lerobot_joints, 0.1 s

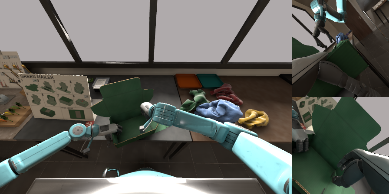R joints 45 22 -69 121 16 -86 54, 392 0 976, 5 3 -100, 90 42 6, 31, tips 15 24 125, 21 70 125, 4 70 125. L joints 9 53 -43 104 105 -30 -75, 343 157 860, 14 -37 -92, -33 86 -40, 51, tips 61 32 105, 20 -34 107, 6 -34 101. Torso joints 399. Base. Head 0 49. Camera 117 -1 1453, 66 0 -75, 0 -100 0
{"right_j1.pos": 44.7, "right_j2.pos": 21.7, "right_j3.pos": -69.2, "right_j4.pos": 121.1, "right_j5.pos": 15.7, "right_j6.pos": -86.2, "right_j7.pos": 53.6, "right_grip.pos": 33, "right_thumb_x.pos": 15.3, "right_thumb_y.pos": 23.7, "right_thumb_z.pos": 124.7, "right_index_x.pos": 21.5, "right_index_y.pos": 70.1, "right_index_z.pos": 125.5, "right_middle_x.pos": 4.3, "right_middle_y.pos": 70.0, "right_middle_z.pos": 125.0, "left_j1.pos": 9.2, "left_j2.pos": 53.0, "left_j3.pos": -43.2, "left_j4.pos": 104.0, "left_j5.pos": 104.9, "left_j6.pos": -29.8, "left_j7.pos": -74.7, "left_grip.pos": 53, "left_thumb_x.pos": 60.7, "left_thumb_y.pos": 31.9, "left_thumb_z.pos": 104.6, "left_index_x.pos": 20.0, "left_index_y.pos": -34.0, "left_index_z.pos": 107.0, "left_middle_x.pos": 5.8, "left_middle_y.pos": -33.8, "left_middle_z.pos": 101.4, "t1.pos": 399.2, "forward.pos": 0.0, "left.pos": 0.0, "turn_left.pos": 0.0, "pan.pos": 0.1, "tilt.pos": 48.7}

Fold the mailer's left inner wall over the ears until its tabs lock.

{"right_j1.pos": 44.5, "right_j2.pos": 18.7, "right_j3.pos": -68.6, "right_j4.pos": 118.9, "right_j5.pos": 12.2, "right_j6.pos": -92.1, "right_j7.pos": 59.0, "right_grip.pos": 33, "right_thumb_x.pos": 14.8, "right_thumb_y.pos": 23.9, "right_thumb_z.pos": 124.3, "right_index_x.pos": 21.5, "right_index_y.pos": 70.1, "right_index_z.pos": 125.5, "right_middle_x.pos": 4.4, "right_middle_y.pos": 70.1, "right_middle_z.pos": 125.0, "left_j1.pos": 8.2, "left_j2.pos": 51.4, "left_j3.pos": -42.4, "left_j4.pos": 101.7, "left_j5.pos": 107.0, "left_j6.pos": -30.7, "left_j7.pos": -78.6, "left_grip.pos": 52, "left_thumb_x.pos": 60.1, "left_thumb_y.pos": 32.4, "left_thumb_z.pos": 104.5, "left_index_x.pos": 20.0, "left_index_y.pos": -33.9, "left_index_z.pos": 106.8, "left_middle_x.pos": 5.2, "left_middle_y.pos": -32.5, "left_middle_z.pos": 99.2, "t1.pos": 398.2, "forward.pos": -0.1, "left.pos": 0.0, "turn_left.pos": 0.0, "pan.pos": 0.2, "tilt.pos": 48.7}
